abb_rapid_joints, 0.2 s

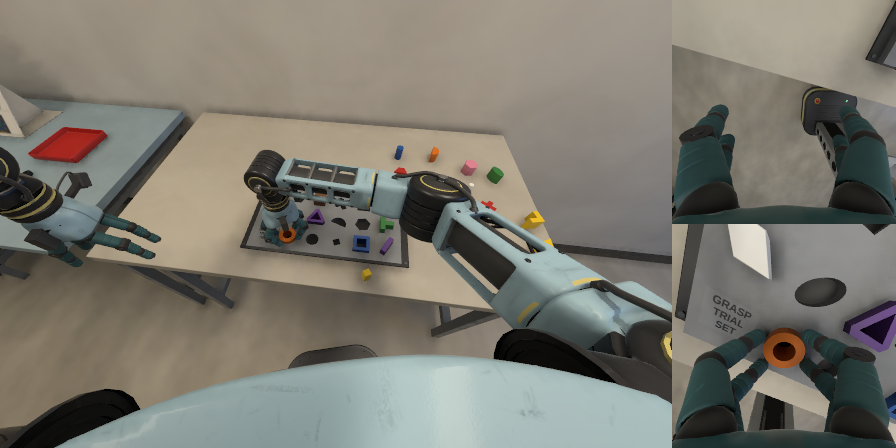R joints 69 -3 -83 68 -111 89 -36, 453 86 34, -1 0 -100, 27 -96 -1, 37, tips 19 -27 130, 19 26 130, -19 26 130, -19 -26 131. L joints 87 91 -83 118 -88 94 -63, 378 399 164, 0 0 -100, 0 -100 0, 112, tips 19 66 131, 19 -66 131, -19 -66 131, -19 66 131. Torso joints 729. Base. Camera 124 -6 561, 55 -7 -83, -13 -99 0
T_ROB_R: MoveAbsJ [69.4,-2.9,-83.2,68.5,-111.3,89.3,-35.6], vmax, fine, tool0;
T_ROB_R: g_MoveTo 36.5;
T_ROB_R: Set_thumb [19.1,-26.6,130.5];
T_ROB_R: Set_index [18.6,26.1,130.5];
T_ROB_R: Set_middle [-18.6,25.7,130.4];
T_ROB_R: Set_ring [-18.6,-26.3,130.8];
T_ROB_L: MoveAbsJ [87.2,91.2,-82.7,118.4,-87.9,94.0,-62.7], vmax, fine, tool0;
T_ROB_L: g_MoveTo 111.7;
T_ROB_L: Set_thumb [18.6,66.1,131.0];
T_ROB_L: Set_index [18.6,-66.1,131.0];
T_ROB_L: Set_middle [-18.6,-66.1,131.0];
T_ROB_L: Set_ring [-18.6,66.1,131.0];
Set_torso [729.3];
Set_base [0.0,0.0,0.0];

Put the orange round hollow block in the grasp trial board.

T_ROB_R: MoveAbsJ [70.5,-0.8,-81.5,72.8,-110.5,92.1,-34.0], vmax, fine, tool0;
T_ROB_R: g_MoveTo 42.6;
T_ROB_R: Set_thumb [19.1,-29.1,130.5];
T_ROB_R: Set_index [18.6,29.1,130.5];
T_ROB_R: Set_middle [-18.6,28.7,130.4];
T_ROB_R: Set_ring [-18.6,-29.3,130.8];
Set_base [0.2,-0.1,0.0];
